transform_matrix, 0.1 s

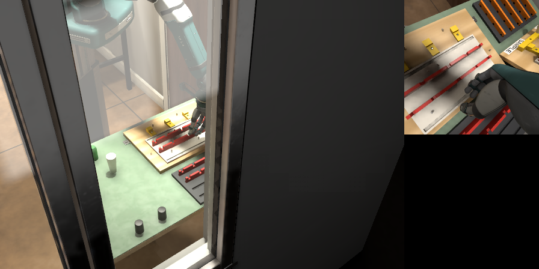R 545 -129 78, -24 -56 -79, 19 77 -61, 21, tips 15 29 124, 24 65 125, 6 65 125. Base. Camera 1104 -1374 1257, -29 69 -66, 92 39 1
matrix: -0.953 0.190 -0.235 0.545 0.293 0.772 -0.564 -0.129 0.074 -0.606 -0.792 0.078; gripper: 0.021; thumb: 0.015 0.029 0.124; index: 0.024 0.065 0.125; middle: 0.006 0.065 0.125
base: 0.000 0.000 0.000

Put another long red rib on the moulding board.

matrix: -0.827 0.476 -0.299 0.563 0.560 0.655 -0.507 -0.138 -0.046 -0.587 -0.808 0.079; thumb: 0.015 0.028 0.125
